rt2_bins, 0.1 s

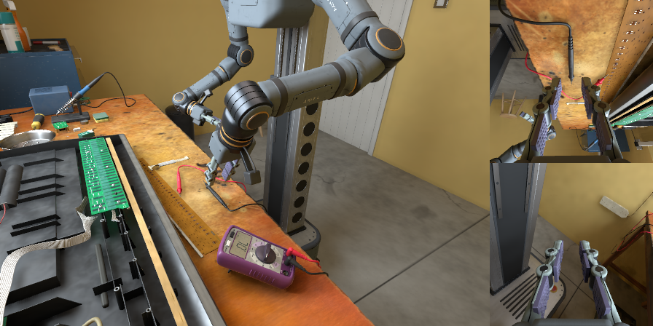R 159 -70 770, -45 86 -26, 78 52 35, 24. L 388 341 833, 2 -50 -87, 100 3 0, 30. Camera 634 858 1178, -46 -75 -48, -86 51 2

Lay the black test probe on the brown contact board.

0 128 128 128 128 128 128 196 128 125 119 128 128 128 182
